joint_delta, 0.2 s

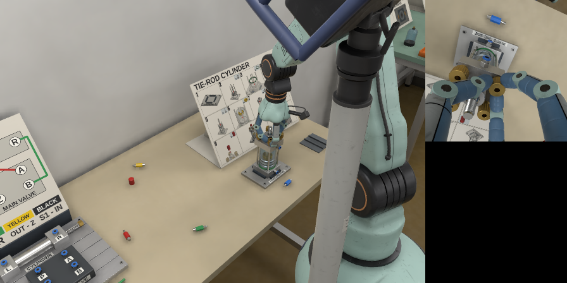R joints 13 15 123 1 38 -102, 384 -86 160, 0 0 -100, 3 100 0, 13, tips 0 -13 146, 13 7 146, -13 8 145. Torso joints 320. Base. Camera -307 653 916, 64 -47 -61, -60 -80 0

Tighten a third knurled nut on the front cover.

R500501500500499544487t500519489i476486483m518488488 B500500500
